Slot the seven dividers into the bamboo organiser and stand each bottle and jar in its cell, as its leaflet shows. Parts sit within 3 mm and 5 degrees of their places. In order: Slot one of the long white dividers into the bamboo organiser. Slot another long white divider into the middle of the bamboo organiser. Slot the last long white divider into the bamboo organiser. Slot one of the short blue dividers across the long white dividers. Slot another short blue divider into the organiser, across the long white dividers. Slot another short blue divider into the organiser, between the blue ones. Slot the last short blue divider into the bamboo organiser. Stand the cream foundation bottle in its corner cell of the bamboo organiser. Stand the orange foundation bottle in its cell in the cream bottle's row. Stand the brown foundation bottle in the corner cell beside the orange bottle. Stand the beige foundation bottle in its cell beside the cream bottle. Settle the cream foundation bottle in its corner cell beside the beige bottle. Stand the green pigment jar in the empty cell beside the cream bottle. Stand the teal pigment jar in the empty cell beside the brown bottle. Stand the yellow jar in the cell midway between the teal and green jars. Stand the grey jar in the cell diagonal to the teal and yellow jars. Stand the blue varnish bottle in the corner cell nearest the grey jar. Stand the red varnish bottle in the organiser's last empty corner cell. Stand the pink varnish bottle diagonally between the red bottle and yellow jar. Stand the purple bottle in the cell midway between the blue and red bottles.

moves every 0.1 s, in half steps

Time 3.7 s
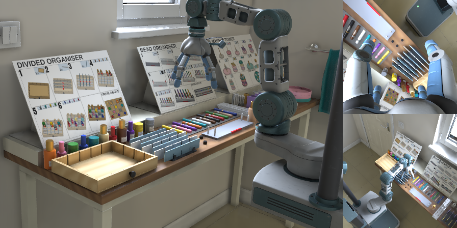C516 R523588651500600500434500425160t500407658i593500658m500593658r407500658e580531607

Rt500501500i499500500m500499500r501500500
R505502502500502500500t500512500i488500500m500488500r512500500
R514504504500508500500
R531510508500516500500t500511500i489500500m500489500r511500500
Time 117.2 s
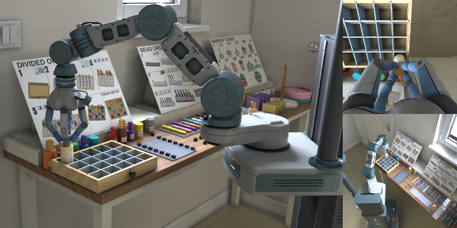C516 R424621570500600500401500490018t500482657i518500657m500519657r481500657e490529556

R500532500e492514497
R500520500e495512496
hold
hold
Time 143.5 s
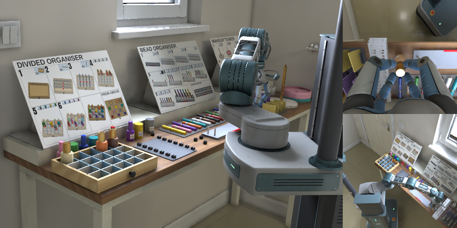C516 R597628730500600500401500490030t500476658i524500658m500525658r476500658e575552663

Rt500506500i494500500m500494500r506500500
Rt500505500i494500500m500495500r506500500
Rt500506500i494500500m500494500r506500500
Rt500502499i497500499m500498499r503500499
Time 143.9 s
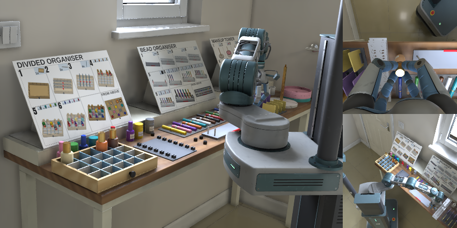C516 R597627730500600500401500490021t500481658i520500659m500520659r480500659e575552663

Rt500505497i490500495m500491495r509500495
Rt500510494i483500490m500484491r516500491
Rt500512494i480500489m500481490r520500489
hold
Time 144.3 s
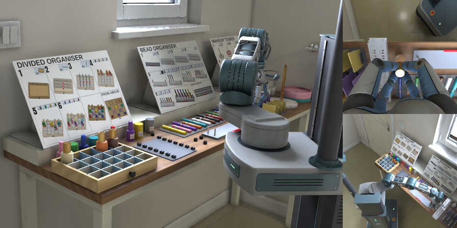C516 R597628730500600500401500490018t500482657i519500658m500519657r482500658e575552663

Rr518500490
R499496498
R499486498
R500470500
R500444500
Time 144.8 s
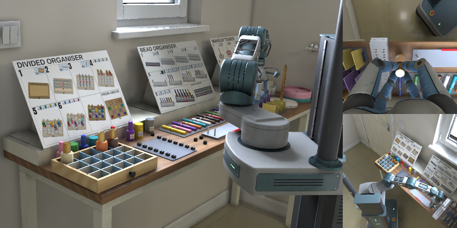C516 R597623730500600500401500490018t500482657i519500658m500519657r482500657e575550662

R499420498
R491404491e493470488
R478406480
R454426461
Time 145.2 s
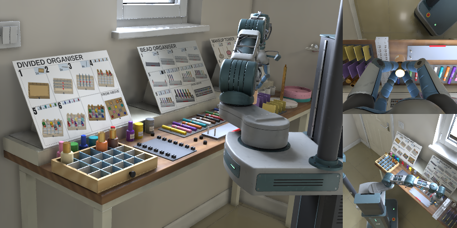C516 R594604728500600500400500490018t500482657i519500658m500519657r482500657e574543659

R436452443
R423476432
R417492429
R416500427
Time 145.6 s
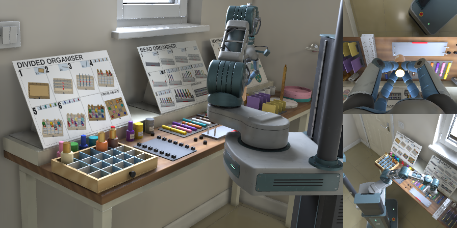C516 R578600713500600501401500490018t500482657i519500658m500519657r482500657e560532645

R415500425
R415500425
R416500427
R416498427
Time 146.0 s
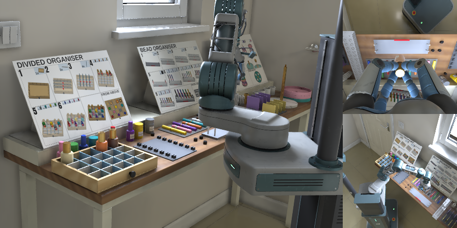C516 R560600697500600501401500490018t500482657i519500658m500519657r482500657e547523629

R416498427
R416498427
R416500427
R418500426
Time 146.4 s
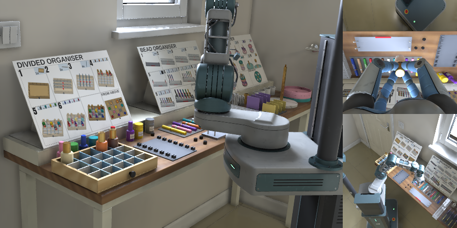C516 R543600681500600501401500490018t500482657i519500658m500519657r482500657e538517613

R418500426
R417498429
R417498429
R416500427
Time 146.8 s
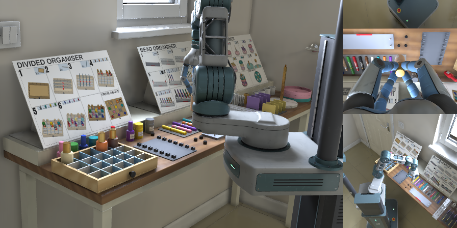C516 R525600665500600500400500490018t500482657i519500658m500519657r482500657e531513598

R416500427
R416498427
R417498429
R417500429
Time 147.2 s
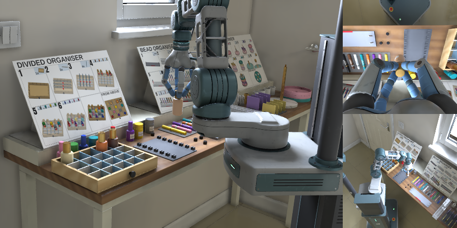C516 R508600649500600500400500490018t500482657i519500658m500519657r482500657e527511584

R416500427
R416500427
R418500426
R417500429
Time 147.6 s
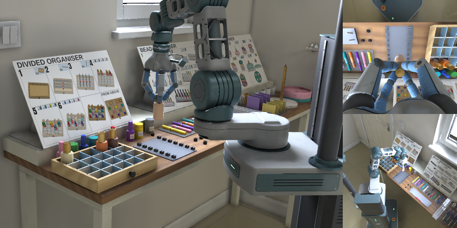C516 R490600633500600500401500490018t500482657i519500658m500519657r482500657e524511574

R416498427e482508462
R416498427
R418500426
R417500429
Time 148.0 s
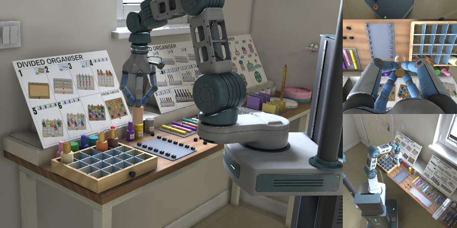C516 R473600617501600500400501490018t500482657i519500658m500519657r482500657e520512567

R417500429
R418500426
R417500429
R415500429
